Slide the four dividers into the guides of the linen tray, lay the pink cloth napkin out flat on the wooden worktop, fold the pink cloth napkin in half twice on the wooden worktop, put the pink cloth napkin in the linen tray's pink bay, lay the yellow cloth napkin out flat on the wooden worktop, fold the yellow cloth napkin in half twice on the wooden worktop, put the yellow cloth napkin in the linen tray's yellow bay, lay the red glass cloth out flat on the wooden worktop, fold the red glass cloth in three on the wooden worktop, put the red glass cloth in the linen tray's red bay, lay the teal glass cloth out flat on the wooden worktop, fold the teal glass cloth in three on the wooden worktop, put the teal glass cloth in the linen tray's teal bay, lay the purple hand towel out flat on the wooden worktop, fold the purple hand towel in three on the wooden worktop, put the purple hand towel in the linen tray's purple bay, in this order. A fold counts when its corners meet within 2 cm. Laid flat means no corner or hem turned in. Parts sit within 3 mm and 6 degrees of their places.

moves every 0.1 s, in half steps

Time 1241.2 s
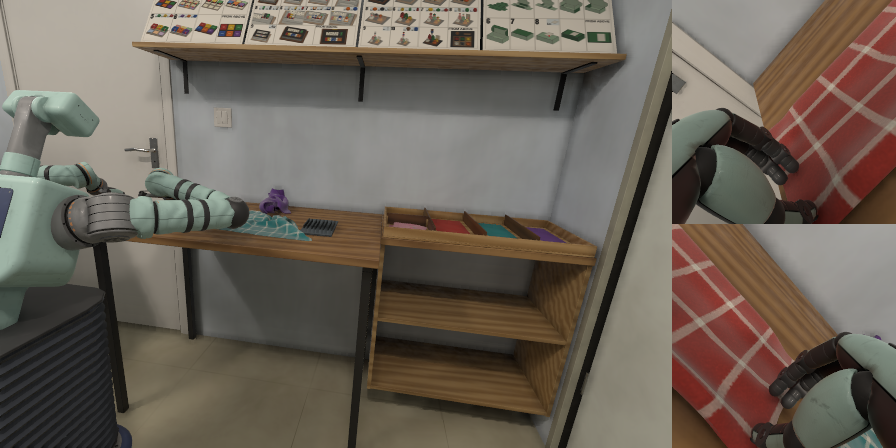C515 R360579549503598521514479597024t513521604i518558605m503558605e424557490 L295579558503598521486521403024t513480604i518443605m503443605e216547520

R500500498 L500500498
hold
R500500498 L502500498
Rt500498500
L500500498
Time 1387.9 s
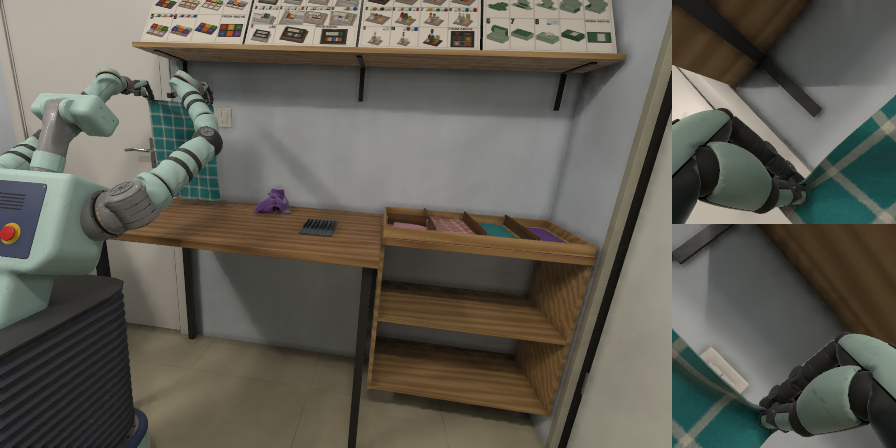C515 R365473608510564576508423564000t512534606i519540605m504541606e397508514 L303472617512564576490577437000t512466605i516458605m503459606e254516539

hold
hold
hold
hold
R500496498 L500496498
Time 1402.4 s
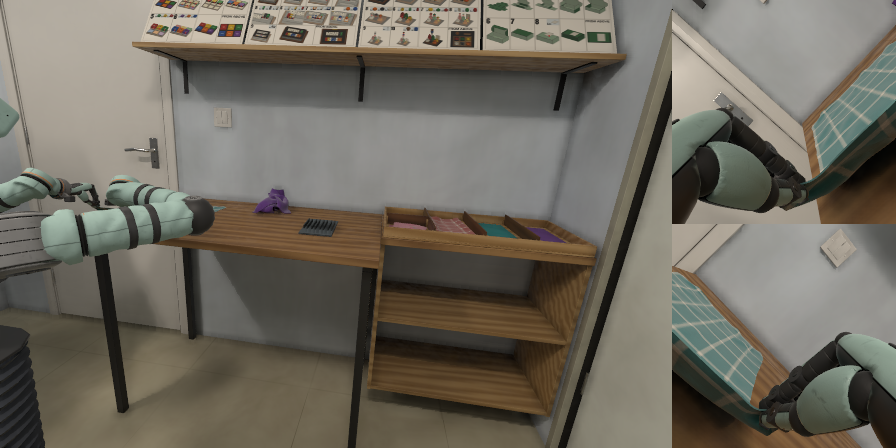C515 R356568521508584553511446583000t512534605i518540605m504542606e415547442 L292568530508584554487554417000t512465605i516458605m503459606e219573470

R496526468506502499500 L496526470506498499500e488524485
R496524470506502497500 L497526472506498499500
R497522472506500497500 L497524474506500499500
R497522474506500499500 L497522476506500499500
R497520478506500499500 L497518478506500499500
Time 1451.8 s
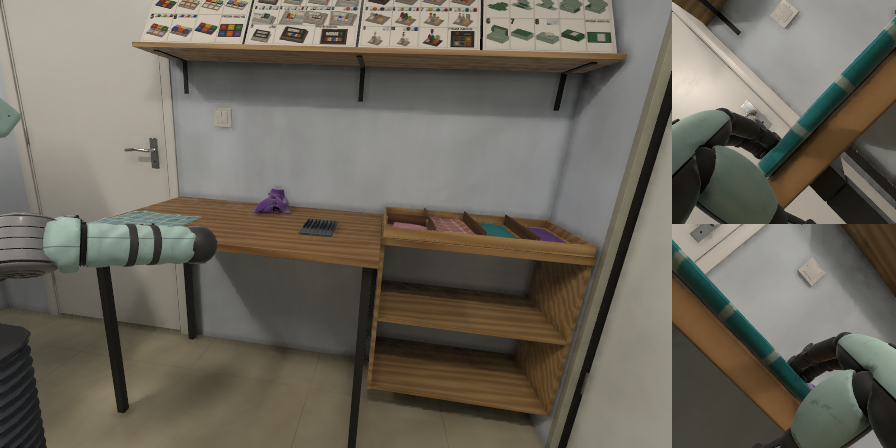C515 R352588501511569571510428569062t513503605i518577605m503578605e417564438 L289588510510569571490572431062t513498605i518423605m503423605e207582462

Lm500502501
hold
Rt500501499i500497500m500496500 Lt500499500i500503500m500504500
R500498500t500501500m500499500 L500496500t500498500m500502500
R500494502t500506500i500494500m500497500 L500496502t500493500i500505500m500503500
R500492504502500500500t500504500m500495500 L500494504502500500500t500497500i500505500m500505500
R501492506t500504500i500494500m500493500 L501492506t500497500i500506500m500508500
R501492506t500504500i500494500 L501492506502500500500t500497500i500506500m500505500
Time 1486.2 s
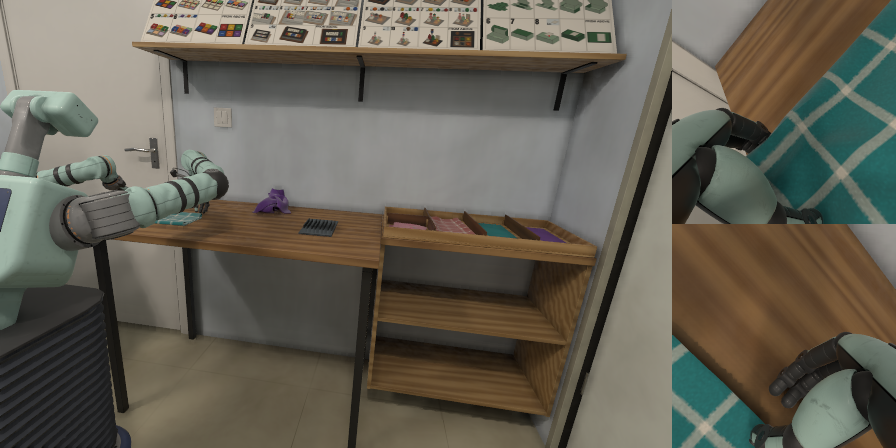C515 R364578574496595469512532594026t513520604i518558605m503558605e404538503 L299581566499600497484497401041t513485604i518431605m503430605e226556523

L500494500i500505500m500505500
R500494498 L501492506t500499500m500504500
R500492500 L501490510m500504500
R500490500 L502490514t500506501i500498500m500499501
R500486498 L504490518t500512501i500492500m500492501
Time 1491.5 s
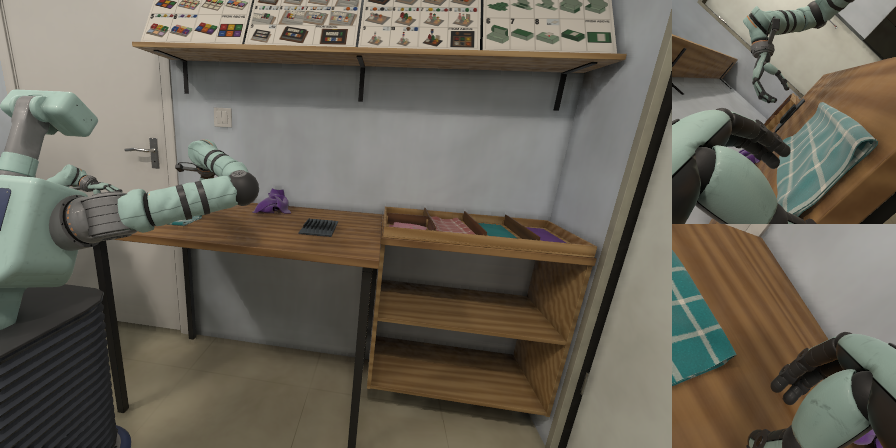C515 R382559549499600507480493598033t512516604i518562605m503562605e436534469 L285574564554584492417555512061t513497605i518424605m503424605e218581512

L520528498498498480500
L520526498498500480500
L516524498498500482500
L512520497498500486500
L510516497499500490500
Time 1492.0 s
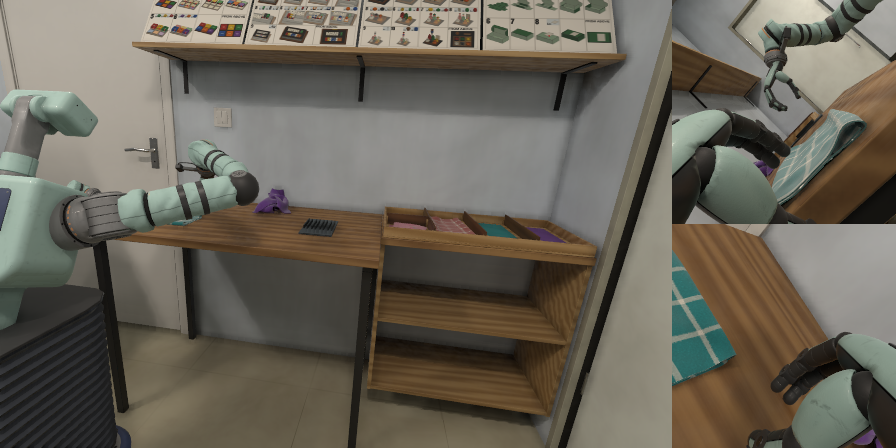C515 R382559549499600507480493598033t512516604i518562605m503562605e436534469 L290582564568572490428569510061t513497605i518424605m503424605e223591509

L507516495499500492500
L505514495
L503510496
L502508498
L500506498
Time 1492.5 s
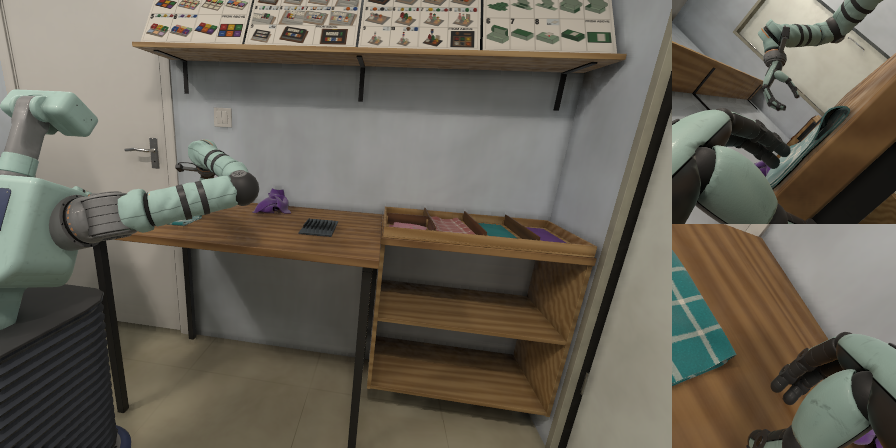C515 R382559549499600507480493598033t512516604i518562605m503562605e436534469 L292586563570570490430571510061t513497605i518424605m503424605e224595508

hold
L500498498
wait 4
L500496498
hold
hold
hold
L500498498
L498500498
L498502498
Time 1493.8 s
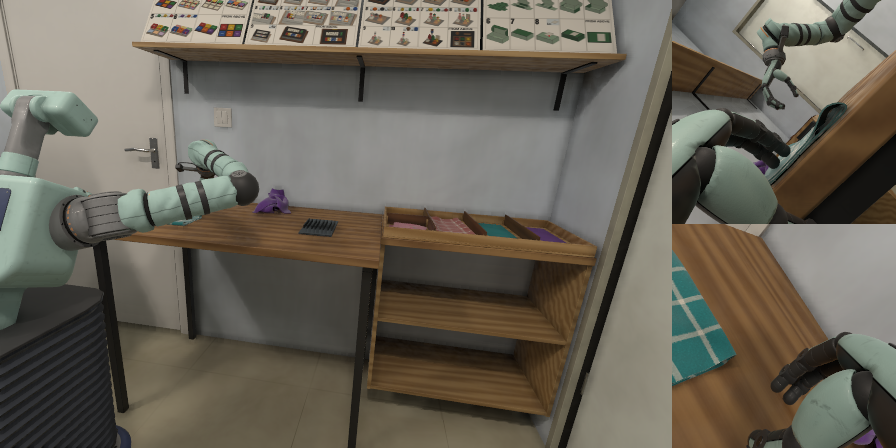C515 R382559549499600507480493598033t512516604i518562605m503562605e436534469 L292587564570570490430571510061t513497605i518424605m503424605e225595507

L500502498
L500502498
hold
L498500496
hold
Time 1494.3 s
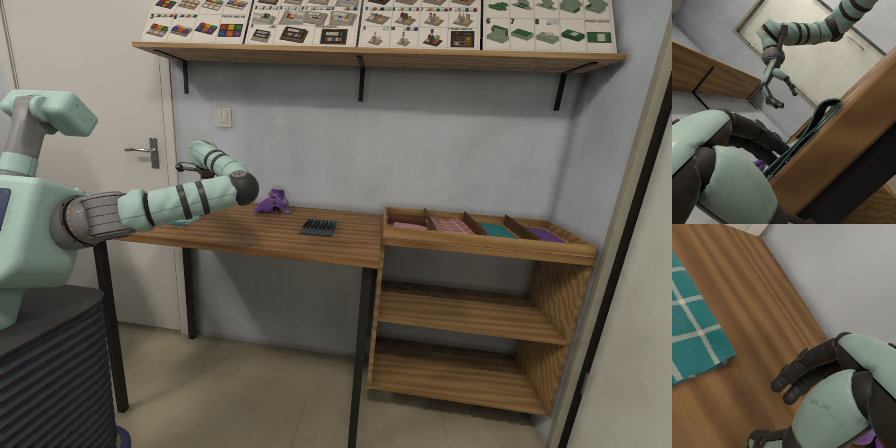C515 R382559549499600507480493598033t512516604i518562605m503562605e436534469 L291588564570570490430571510061t513497605i518423605m503424605e225595507

L500500498i500501500
hold
L500496498
Li500502500
L500498498
hold
Li500502500
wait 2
L498498498
L496498498
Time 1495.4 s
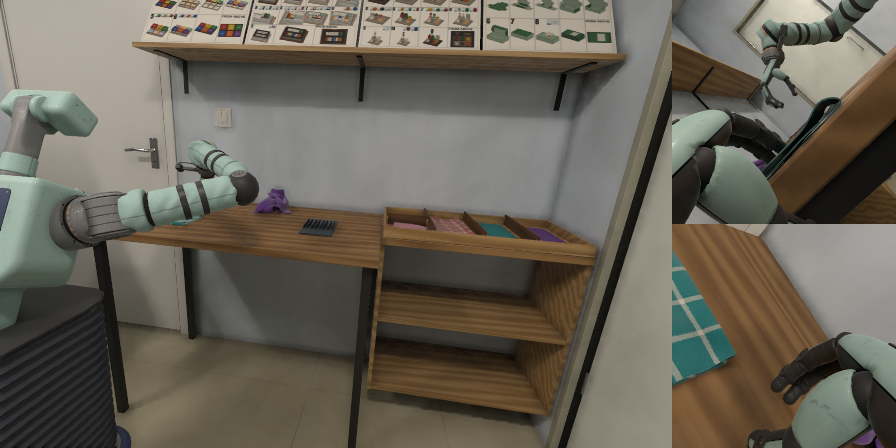C515 R382559549499600507480493598033t512516604i518562605m503562605e436534469 L291588564570570490430571510062t513497605i518423605m503423605e225595507

L492498499m500502500
L488498499i500503500
L486498500
L486498500
L486498502
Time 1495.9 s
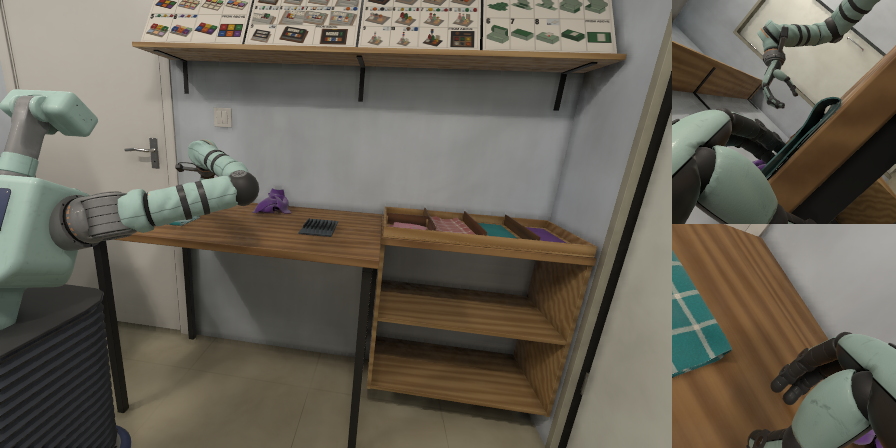C515 R382559549499600507480493598033t512516604i518562605m503562605e436534469 L289588564570570490430571510061t513497605i518424605m503423605e223595507

L484498502i500502501
L486498500
L486498500m501502500
L486498500i500503500
L486498500
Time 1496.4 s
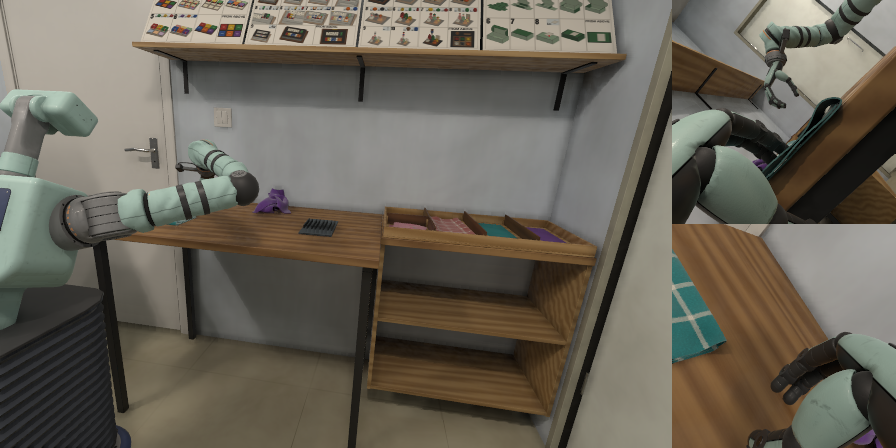C515 R382559549499600507480493598033t512516604i518562605m503562605e436534469 L285588565570570490430571510061t513497605i518423606m504423605e222594507

L488498499
L490500499
Lm499502500
hold
hold
L500498500i500503500m500503500
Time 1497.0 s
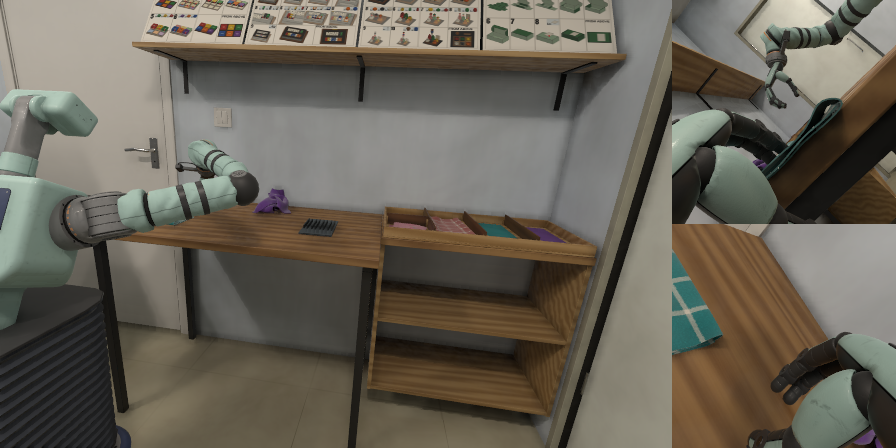C515 R382559549499600507480493598033t512516604i518562605m503562605e436534469 L283588565570570490430571510061t513497605i518424605m503423605e221593506

L502496500t500499500m500502500
L502496498502502500500t500494500i500505500m500503500
L504496498502502498500t500497500i500505500m500505500
L506494499500500498500t500497500i500506500m500505500
L506494497t500497500i500506500m500505500
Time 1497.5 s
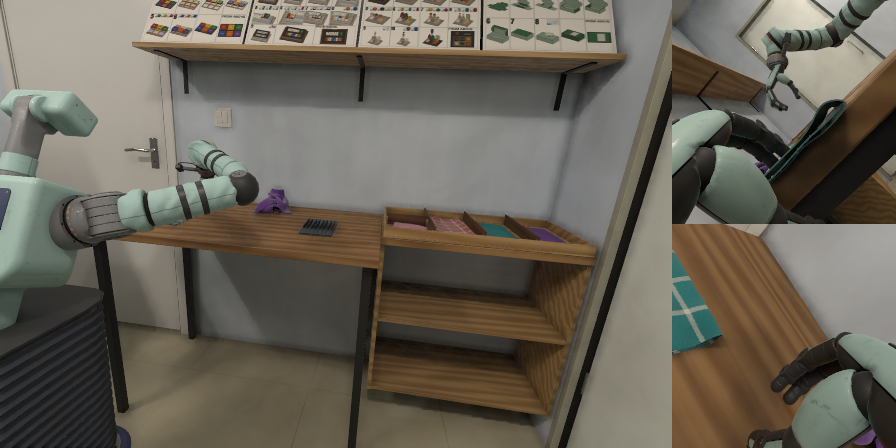C515 R382559549499600507480493598033t512516604i518562605m503562605e436534469 L284587565571569490431572511053t513494605i518428605m504428605e221593507

L504494498500500498500i500506500m500505500
L504494498t500497500i500505500m500505500
L504494498500500498500t500497500i500505500m500505500
L504492500t500494500i500505500m500505500
L506492499500500498500t500496500i500505500m500505500
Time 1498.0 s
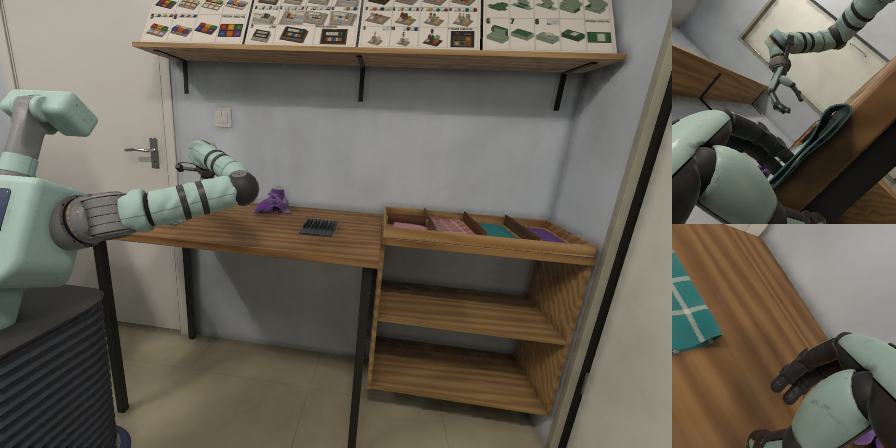C515 R382559549499600507480493598033t512516604i518562605m503562605e436534469 L285586565572568490433573511041t513488605i518434605m504434605e222593507

L506492497t500495500i500505500m500505500
L504492498t500496500i500505500m500505500
L504492498500500498500t500494500i500505500m500505500
L504492498i500505500m500505500
L502492498t500493500i500505500m500505500
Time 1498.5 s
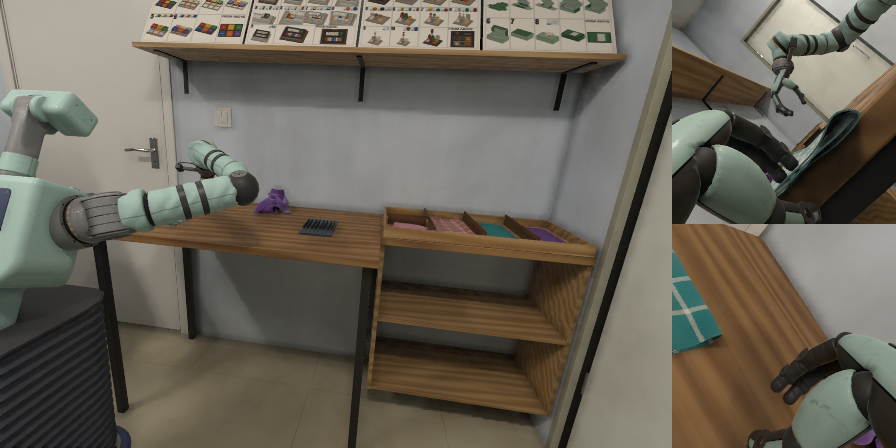C515 R382559549499600507480493598033t512516604i518562605m503562605e436534469 L286584565573567489434574510027t513481605i518441605m504442605e223593508

L500492496i500505500m500505500
L500492496t499494500i500505500m500505500
L500492498t499495500i500505500m500505500
L500492498t500494500i500505500m500505500
L500492498t500494500i500506500m500505500
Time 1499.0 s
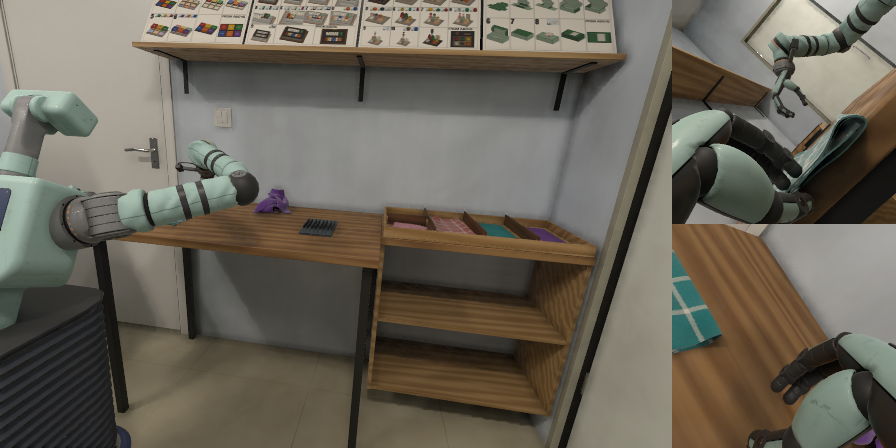C515 R382559549499600507480493598033t512516604i518562605m503562605e436534469 L286583565573567489434574510011t513473605i518449606m504449606e223593508

L500492498t500494500i500506500m500506500
L498492496t500494500i500506500m500506500
Lt500493499i500507499m500506499
L500496498t500492499i499508499m500507499
Lt500492499i499508498m500508499
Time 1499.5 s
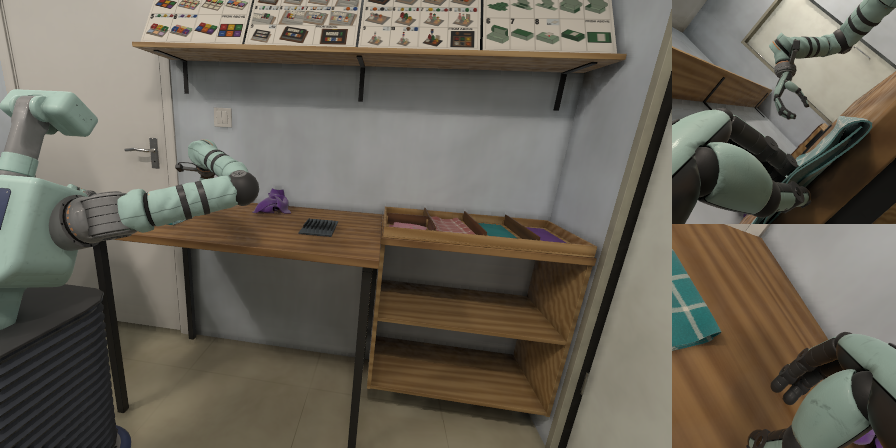C515 R382559549499600507480493598033t512516604i518562605m503562605e436534469 L286582565573567489434574510002t512468606i518453607m503453607e222592508

Lt500493498i499507498m500504498
Lt501487495i499510496m500507496
Lt502482493i499514495m501509495
Lt502479492i498516494m501510495
Lt502479492
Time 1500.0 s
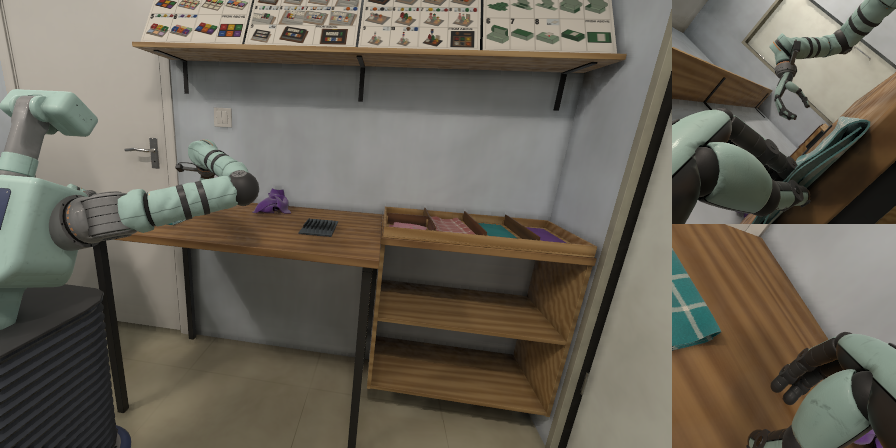C515 R383559549499600507480493598033t512516604i518562605m503562605e436534469 L286582565574567489434574510000t512467605i516454606m504454607e222592508

Lt502478492
hold
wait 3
L500498498
L500494498500500502500
L500490498
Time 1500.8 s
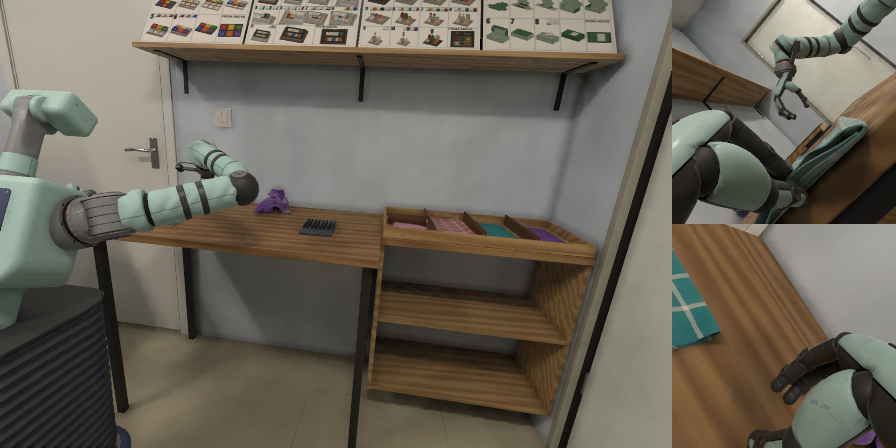C515 R382559549499600507480493598033t512516604i518562605m503562605e436534469 L286581565573568489433574510000t510467606i514454606m504454606e222592508

L500488496500498504500
L500484496
L502482496500500504500
L503480496501500506500
L505478495501500508500
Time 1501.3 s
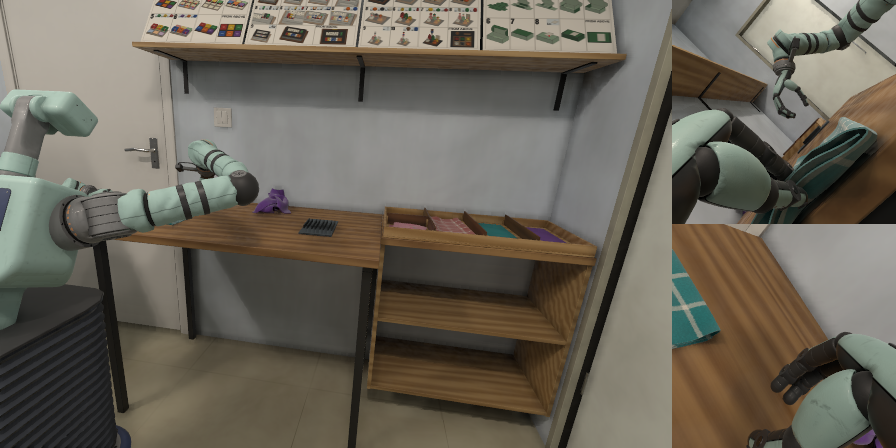C515 R382559549499600507480493598033t512516604i518562605m503562605e436534469 L286578564570570490430571510000t510467606i514454606m504454606e221590509

L507476495501500508500
L508474497501500510500
L506474497501500512500
L506476497501500510500
L506478499501500508500
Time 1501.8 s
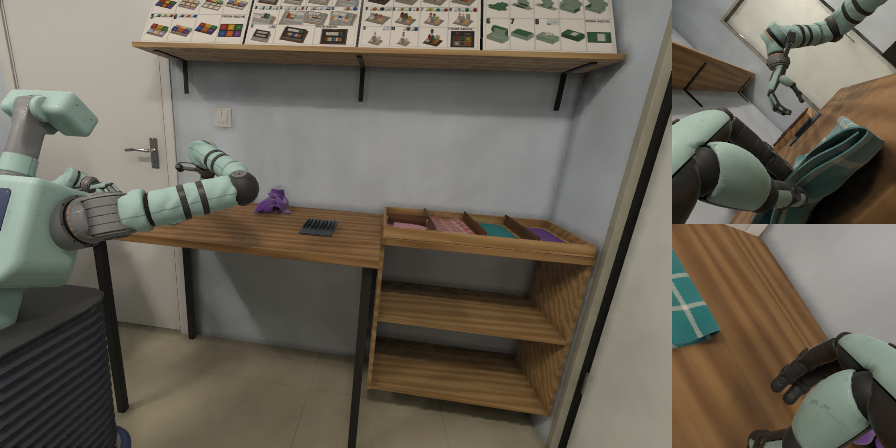C515 R382559549499600507480493598033t512516604i518562605m503562605e436534469 L288572564563577491423563511000t510467606i514454606m504455606e220584512

L504484498501500506500
L502490498
L500494498
hold
hold
R502496496 L506484497502498504500
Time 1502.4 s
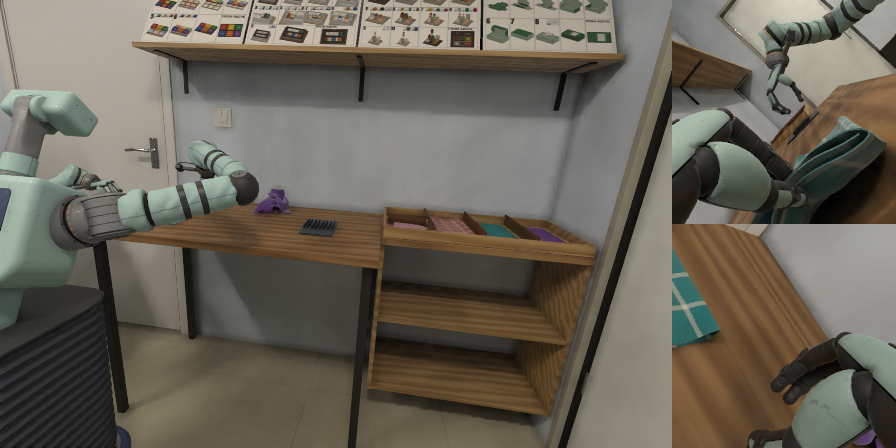C515 R382559549499600507480493598033t512516604i518562605m503562605e436534469 L289570564561579491422561511000t510467606i514454606m504455606e220582513

R503496494502502500500 L512470497503498508500
R503494492 L515458494501496512500
R503494492504502500500 L519454494502494516500
R505494491504504502500 L522450495502494518500
R505496491504504502500 L524448495502496518500
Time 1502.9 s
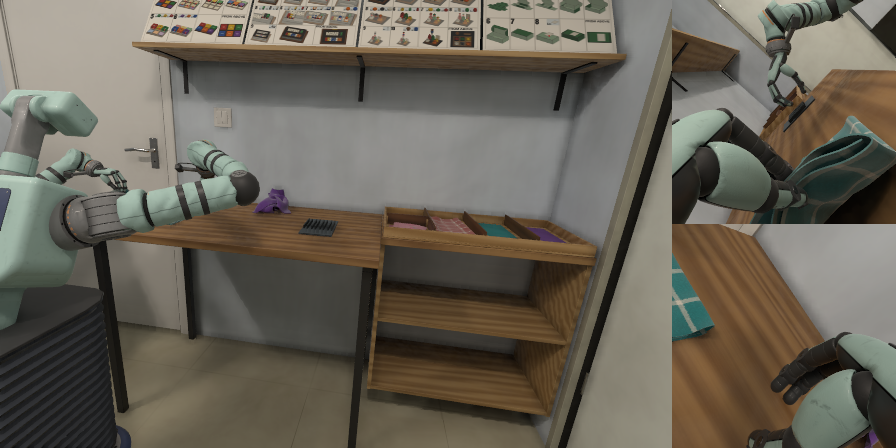C515 R384558548499600510483490598033t512516604i518562605m503562605e437533466 L294559564549587495414550509000t510467606i514454606m504455606e221573517

R505496493504504500500 L523446493502496516500
R505496493504504500500 L521444491502494516500
R505494491504504500500 L521444491502494516500
R507494491504502500500 L523446493502494516500
R507494491504502500500 L523448493502494516500
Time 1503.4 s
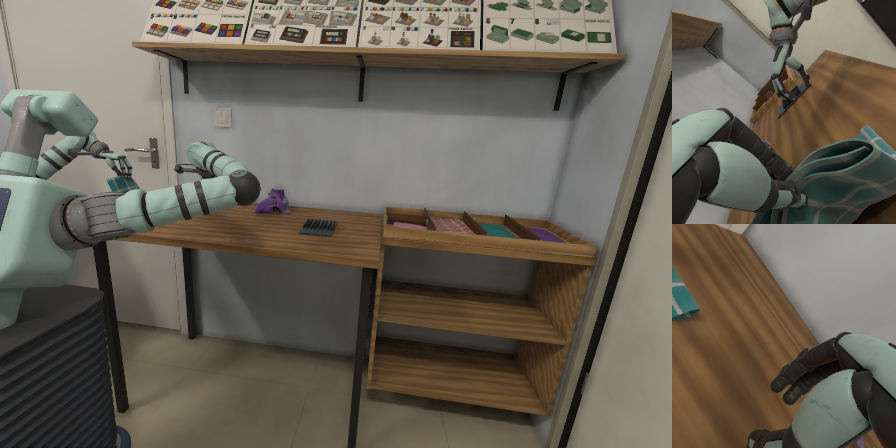C515 R386558546500599513486487598033t512516604i518562605m503562605e438533463 L300545562535594498406535505000t510467606i514455606m504455606e225558523

R507494491504504502500 L523448491502494516500
R507494491504504502500 L525448491502492516500
R507494491504504500500 L527448489502488514500
R507492491504504500500 L527448489499488512500
R507492491504504500500 L527450489499488512500
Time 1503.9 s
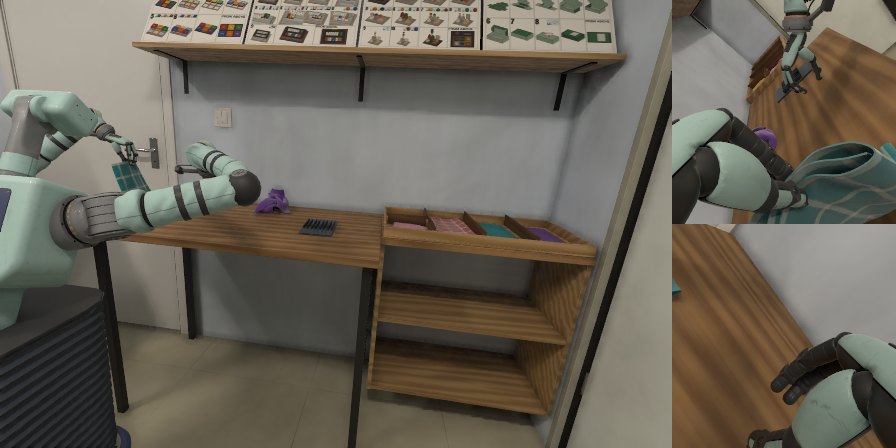C515 R388557545500598517490483598033t512516604i518562605m503562605e439532459 L307532560521598501402521496000t510467606i514455606m504455606e232542526

R507492489506504499500 L527450489500488514500
R508492487506506501500 L527450491499488512500
R509494489504506502500 L527450491501488512500
R507494489504504500500 L527452489501488512500
R509492489506504499500 L523454487499484510500
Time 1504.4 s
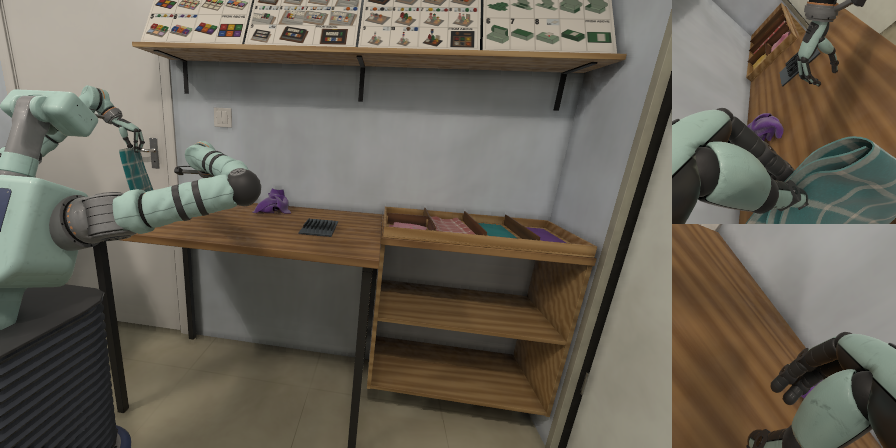C515 R390556542501598522494479597033t512516604i518562605m503562605e440531454 L314520558510600502401510486000t510467606i514455606m504455606e242526525

R508492487506506501500 L521456487499482508500
R507492487506506501500 L519458488499482508500
R508492487506506499500 L517460488499482508500
R508492487506506499500 L516464486499480508500
R509492489506506499500 L516466484501478506500
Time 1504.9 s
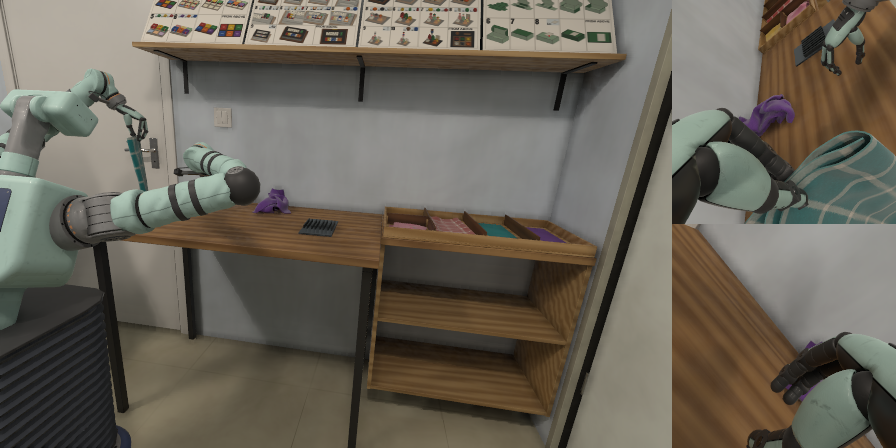C515 R393555539502596528500472596033t512516604i518562605m503562605e441529448 L320509555500600501406500466000t510467606i514455606m504455606e250514521

R507494489506504499500 L514472484502476504500
R505494491504504500500 L512478484504476503500
R505494491504504502500 L510480485506474501500
R505494491504504500500 L510482485506472501500
R505492489504504500500 L510482483504474502500
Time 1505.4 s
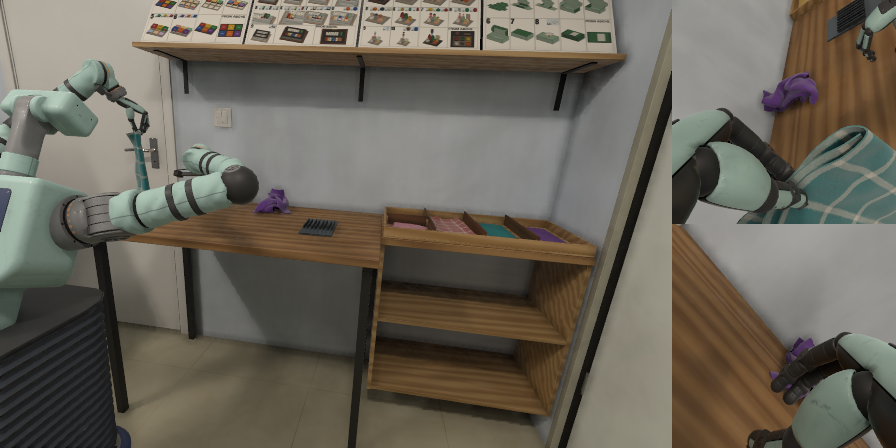C515 R396554537503595532504468595033t512516604i518562605m503562605e441528444 L324504552497600504417500444000t510467606i514455606m504455606e252507517

R505492491504504500500 L512482482504474502500
R505494491504504500500 L512482482504474503500
R505494491504504500500 L512484480504474503500
R505492493504504502500 L512486478506474499500
R503492494504502502500 L510488479509474495500
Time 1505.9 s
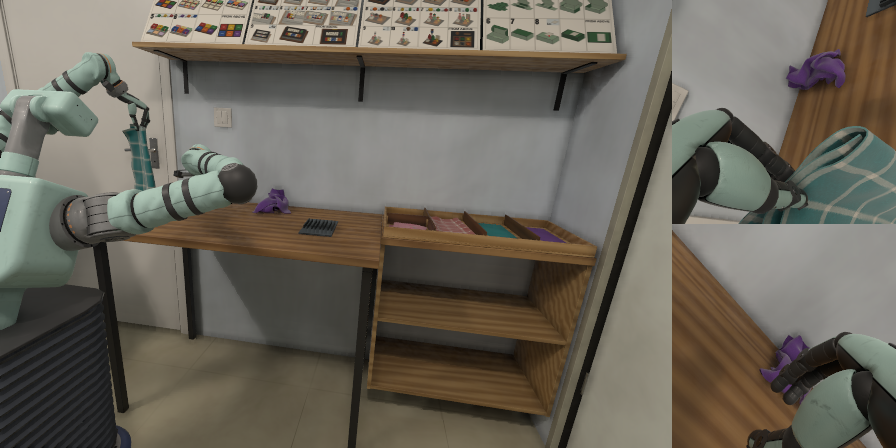C515 R397553536504594535507465593033t512516604i518562605m503562605e441526440 L327501548494600507432501427000t510467606i514455606m504455606e255500513

R503494494504502500500 L510488481509476491500
R501494494 L510490481509476491500
R501494494502504500500 L509492477509476491500
R503494494504504500500 L511492476509476491500
R503496494504502500500 L511492476509476491500
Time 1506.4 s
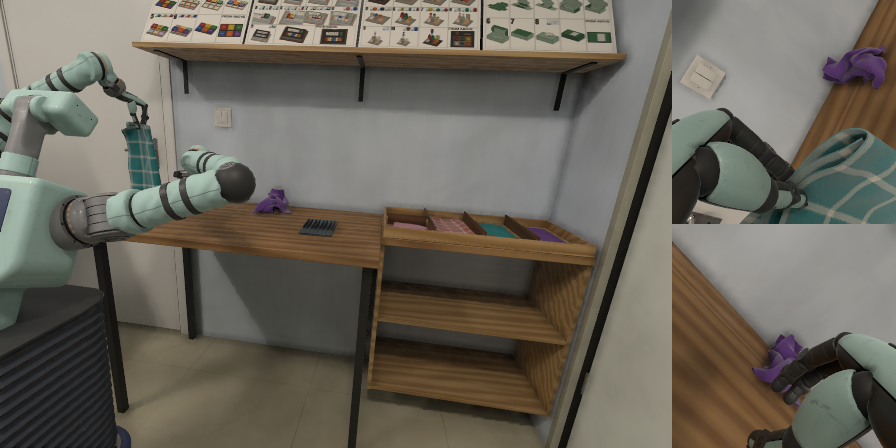C515 R399552535505592538510462592033t512516604i518562605m503562605e441525437 L331499543499599515452513413000t510467606i514455606m504455606e255495509

R503496492504502500500 L511492476509476493500
R503494492504504500500 L511492476507476493500
R503494494 L511490476509476491500
R503494494502502500500 L509490477509476491500e519490490
R503494494502502500500 L507490477509476493500e523496493
